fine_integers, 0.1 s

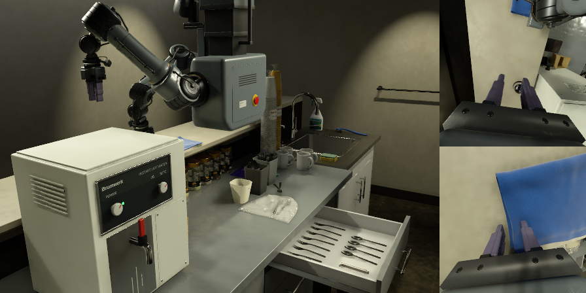R 377 98 1156, -1 -14 -99, -9 -99 14, 36. L 443 289 1431, 0 0 -100, -100 6 0, 36. Base. Camera -846 1318 1667, 54 -80 -27, -83 -56 -2
37660,9752,115588,29966,-1309,-101,3574,44273,28922,143146,21524,-22818,9,3614,0,0,0

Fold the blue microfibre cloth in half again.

37654,9726,115510,29983,-1300,-93,2775,44271,28908,143179,21538,-22821,0,3614,-7,-1,1
